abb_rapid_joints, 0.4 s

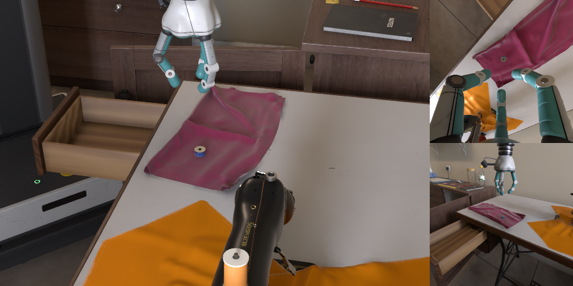R joints -2 250 250 0 -90 -60, 992 30 918, 1 0 -100, 47 88 0, 43, tips 0 -29 147, 25 15 146, -25 15 146. Torso joints 684. Camera 1883 -502 1458, -71 46 -54, 54 84 0
MoveAbsJ [-1.8,249.9,250.0,0.0,-89.5,-60.1], vmax, fine, tool0;
g_MoveTo 42.5;
Set_thumb [0.0,-29.2,146.9];
Set_index [25.5,14.9,146.4];
Set_middle [-25.1,14.6,146.4];
Set_torso [684.3];

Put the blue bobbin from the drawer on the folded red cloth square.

MoveAbsJ [-0.7,232.2,232.4,0.0,-89.5,-61.2], vmax, fine, tool0;
g_MoveTo 62.7;
Set_thumb [0.0,-40.6,146.9];
Set_index [35.1,20.0,146.4];
Set_middle [-35.2,20.2,146.4];
